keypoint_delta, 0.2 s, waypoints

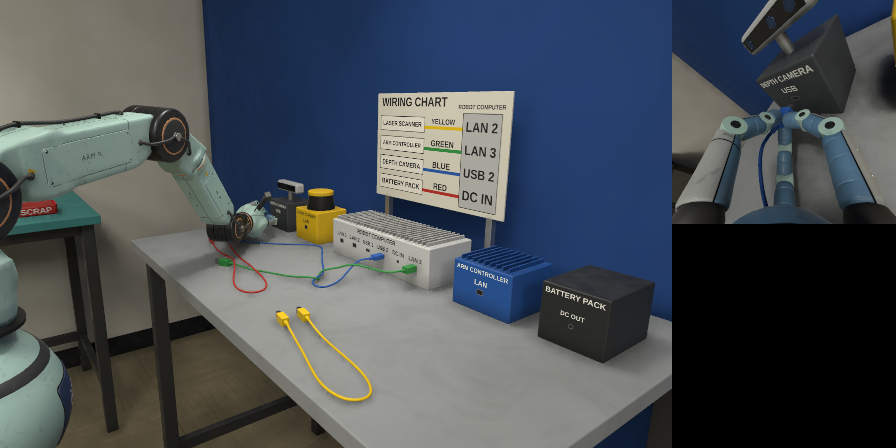R -208 334 1432, 26 12 96, 35 91 -21, 5, tips 0 -11 147, 6 3 143, -11 8 147. Base. Camera 381, 0 24 97, 100 0 0

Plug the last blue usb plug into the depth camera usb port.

R507503505501504500498495502t499509496i500500500m508490494 B500500500
